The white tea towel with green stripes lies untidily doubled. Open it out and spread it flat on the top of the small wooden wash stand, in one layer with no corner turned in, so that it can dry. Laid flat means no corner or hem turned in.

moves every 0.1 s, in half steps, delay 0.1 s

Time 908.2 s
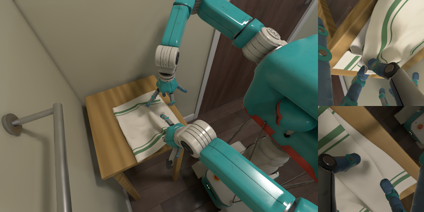C551 R505631362500600500541500409042t500472623i592500612m500528623r410500614e532554426 L505632318472583548410493458000t500504624i580500621m500490624r424500622e571584242

R512504482 L476476485501498508500
R514506476e489494481 L473476484501498508500
R516506471e486494473 L476478485502498505500
R520506465e484494470 L478480486502498505500
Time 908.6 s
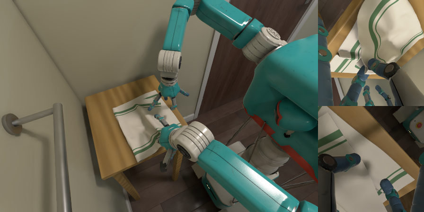C551 R508633358500600500541500409042t500472623i592500612m500528623r410500614e530554423 L499627314467581548411489456000t500504624i580500620m500490624r425500622e571582242

R521506462 L478484486501498506500
R520506461 L482484488501498506500
R519508459 L486486493
R521508458 L491490495502500504500
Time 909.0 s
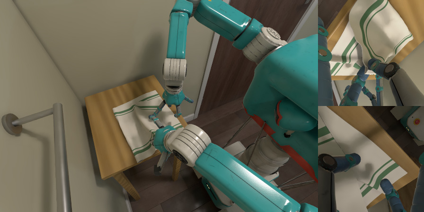C551 R512635349500600500541500409042t500472623i592500612m500528623r410500614e527553416 L494624311463579549412486455000t500504624i580500620m500490624r425500622e571581242

R520506461
R520504465
R518504468
R514504472 L503498501
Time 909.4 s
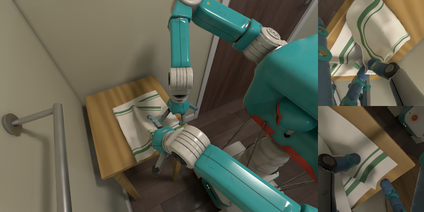C551 R516637341500600500541500409042t500472623i592500612m500528623r410500614e523553408 L493624311462578549412485455000t500504624i580500620m500490624r425500622e571582242

R512502477e494496472
R508500488
hold
hold
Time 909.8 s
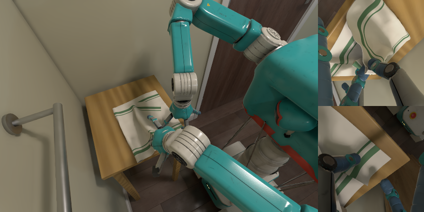C551 R517638337500600500541500409042t500472623i592500612m500528623r410500614e522552402 L494624311462578549412486455000t500504624i580500620m500490624r425500622e571582242

R505514506500498500500
R509530511500496500500
R510538513500494500500
R509534511
